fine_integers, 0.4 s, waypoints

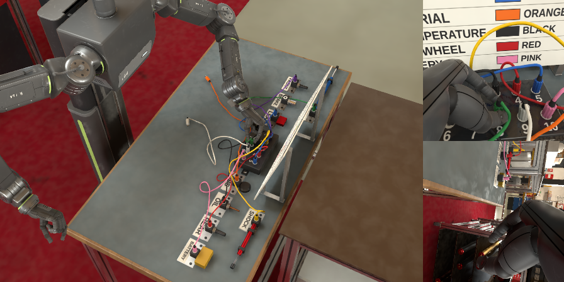R 156 -554 123, 44 -55 -71, 78 62 0, 12, tips 13 22 105, 13 57 105, 6 36 62, -8 34 56, -18 33 50. L 513 95 64, 13 -60 -79, -97 -24 3, 2, tips 12 -28 105, 14 -49 106, 6 -37 55, -8 -35 48, -18 -35 44. Base. Camera 900 -896 1381, -31 55 -78, 89 46 -3
15625,-55443,12325,10437,21637,-4315,1217,1298,2193,10452,1253,5700,10500,553,3639,6238,-825,3418,5577,-1809,3298,4996,51321,9518,6395,20764,-16131,6888,243,1250,-2786,10451,1414,-4866,10552,576,-3711,5470,-801,-3518,4841,-1786,-3457,4395,0,0,0

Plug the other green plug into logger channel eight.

15609,-55471,12279,10437,21629,-4313,1249,1300,2196,10453,1266,5694,10503,517,3659,6207,-828,3386,5518,-1785,3301,4975,51274,9582,6289,20745,-15950,7130,0,1335,-3499,10240,1504,-4089,10290,573,-3704,5503,-806,-3531,4822,-1744,-3381,4450,9,-2,-1
